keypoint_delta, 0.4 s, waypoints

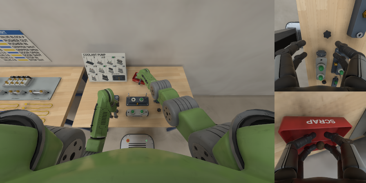R 30 803 641, -12 85 52, -95 -25 19, 19, tips 18 -17 146, 18 17 147, -18 18 147, -18 -18 147. L -173 704 231, 0 100 0, 0 0 100, 74, tips 19 45 147, 18 -45 147, -18 -45 146, -18 45 147. Base. Head 0 60. Camera 845, 0 87 50, 100 0 0

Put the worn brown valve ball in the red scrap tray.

R500500500507503499492499502t500494500i500506500m500492495r500509495 L500500500t500500500i500500500m500500501r500500500 B500500500 E500500
